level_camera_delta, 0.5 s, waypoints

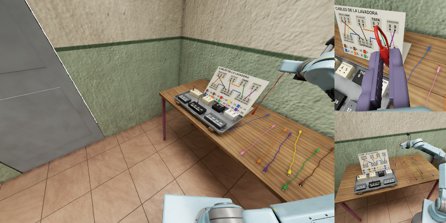R 559 169 490, 43 28 86, 89 0 -45, 9. Base. Camera 620, 0 65 76, 100 0 0

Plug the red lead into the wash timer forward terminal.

R377510568500500500491 B500500500
